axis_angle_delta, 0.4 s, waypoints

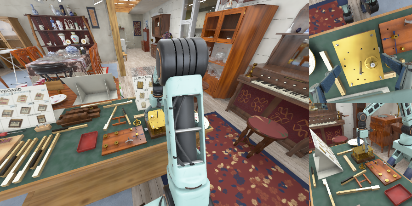R 492 -113 96, -1 0 -100, 6 100 0, 138. Base. Camera 2 103 603, 76 -30 -58, -37 -93 0

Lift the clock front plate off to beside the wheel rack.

position: 0.0 -0.1 -1.0
base: 0.0 0.0 0.0
